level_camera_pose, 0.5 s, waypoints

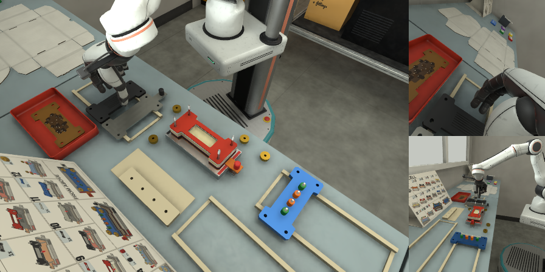R -253 512 510, -2 100 2, -75 -2 66, 64, tips 21 24 177, 34 109 178, 9 109 178, -14 57 94, -30 55 84. Base. Camera 561, 2 82 58, 100 -2 0
R437628378498600502425498566064t500500500i500500500m500500500r500500500l500500500 B500500500

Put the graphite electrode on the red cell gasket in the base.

R437634378498600502425498566056t500504500i500496500m500496499l501500500
